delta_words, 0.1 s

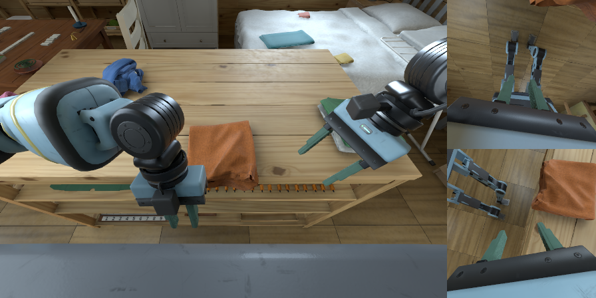R 192 300 172, -43 90 -11, -46 -11 88, 65. L -78 357 76, 8 92 -37, 100 -9 1, 31. Base. Head 0 55. Camera 1270, 0 82 57, 100 0 0

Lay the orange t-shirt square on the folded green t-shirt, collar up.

R left 4 down 5 tipaway 6 ccw 6 tipleft 3 L left 7 down 1 away 8 tipaway 3 ccw 1 tipright 5 open 3
